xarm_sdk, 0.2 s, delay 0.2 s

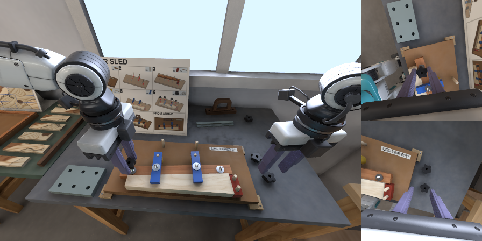R 362 -257 73, 0 1 -100, 11 -99 -1, 52. L 354 158 89, 0 0 -100, 99 -12 0, 34. Base. Camera 153 2 440, 74 3 -67, 3 -100 0
right.set_servo_cartesian([361.9, -257.4, 72.8, -179.6, -0.1, 6.5])
right.set_gripper_position(344)
left.set_servo_cartesian([353.8, 157.7, 88.5, 180.0, 0.1, 83.3])
left.set_gripper_position(229)
base.move(0.0, 0.0, 0.0)

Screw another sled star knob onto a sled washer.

right.set_servo_cartesian([361.9, -270.1, 47.5, -180.0, 0.0, 6.7])
left.set_servo_cartesian([354.1, 158.1, 88.2, 180.0, 0.1, 83.3])
left.set_gripper_position(0)
